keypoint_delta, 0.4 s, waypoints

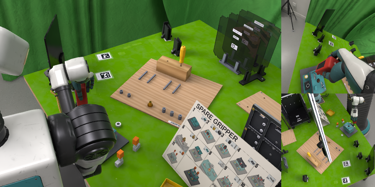R -215 813 928, 1 100 -1, -9 1 100, 36, tips 14 22 124, 21 72 126, 4 74 126, -12 62 121, -28 67 109. Base. Camera 1088, 2 66 75, 100 -3 0

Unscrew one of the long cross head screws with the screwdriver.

R500498500499500516502499486t505539485i499476492m500485495r500500500l500500500 B500500500
